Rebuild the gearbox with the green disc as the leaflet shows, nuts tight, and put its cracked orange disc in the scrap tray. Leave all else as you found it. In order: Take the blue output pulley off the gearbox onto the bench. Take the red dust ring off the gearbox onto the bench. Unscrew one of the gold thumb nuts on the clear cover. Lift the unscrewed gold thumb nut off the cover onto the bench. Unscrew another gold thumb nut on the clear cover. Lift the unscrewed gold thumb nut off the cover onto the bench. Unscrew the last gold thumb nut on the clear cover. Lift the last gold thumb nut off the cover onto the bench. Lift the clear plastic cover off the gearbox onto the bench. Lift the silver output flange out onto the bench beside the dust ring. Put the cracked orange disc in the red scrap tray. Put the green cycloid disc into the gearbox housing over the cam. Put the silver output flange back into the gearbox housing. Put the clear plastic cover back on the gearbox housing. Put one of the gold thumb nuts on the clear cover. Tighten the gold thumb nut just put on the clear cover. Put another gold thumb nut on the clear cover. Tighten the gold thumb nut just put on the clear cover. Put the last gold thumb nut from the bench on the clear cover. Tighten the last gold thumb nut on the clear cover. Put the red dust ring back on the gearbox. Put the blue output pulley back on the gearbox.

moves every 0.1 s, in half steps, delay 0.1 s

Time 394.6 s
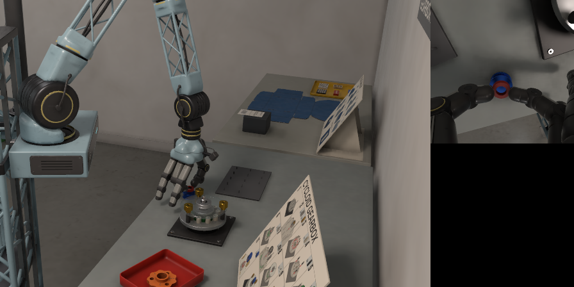C522 R489690623500600500438500421020t500476658i530609670m500520660r470603672e445513641

R510416462500490500500i500499500m500484492r500496502
R516422438498484501500i500498501m500483491r500496502
R525440416499478502500i500497502r500496502
R529460401499476502500i500495503r500497502
R530476392500474500500
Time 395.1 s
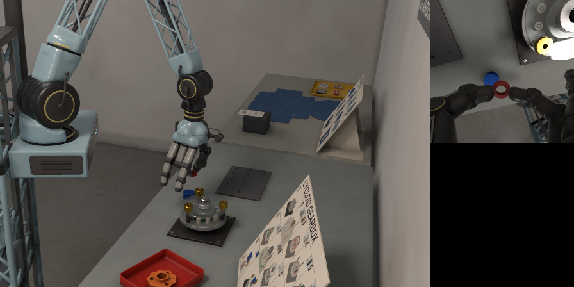C522 R493671606500600500451500413020t500476659i530604672m500519660r470596675e435505631

R532484390500474500500
R530488392498474501500
R528494399498474501500
R523506417498478501500t500511494i500498501r500499500
R516520444500486500500
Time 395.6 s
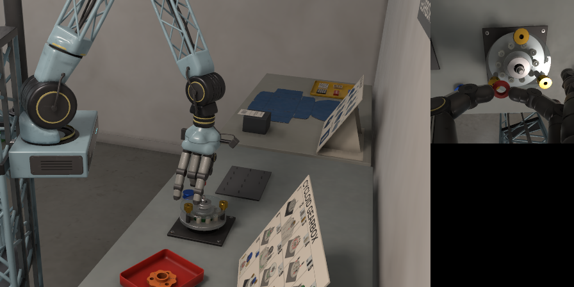C522 R501669581499600500472500404020t500476659i530601674m500519660r470595676e444506618

R507522473
hold
R500502500
hold
hold
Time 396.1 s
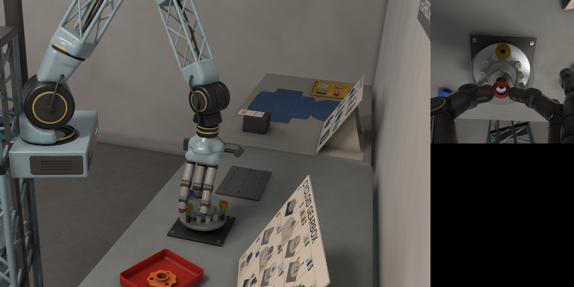C522 R501672577499600500474500403020t500476659i530600674m500519660r470594676e448508616

R504500499502500508500
R504502499505500517500
R508508498506500523500
R506512498504500524500
R503512497505500519500
